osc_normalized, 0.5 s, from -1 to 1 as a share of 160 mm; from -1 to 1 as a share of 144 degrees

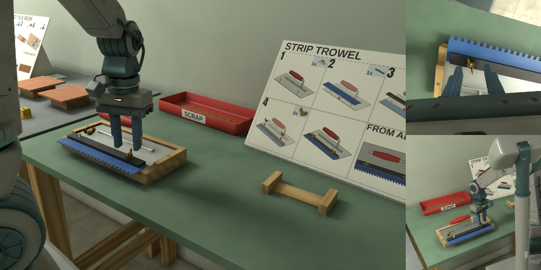R 377 137 76, -1 0 -100, -41 91 0, 36. Base. Camera -32 -436 396, 69 60 -40, 66 -75 1

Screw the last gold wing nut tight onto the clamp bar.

[-0.038, 0.624, 0.035, 0.001, 0.000, 0.376, 0.51, 0.000, 0.000, 0.000]
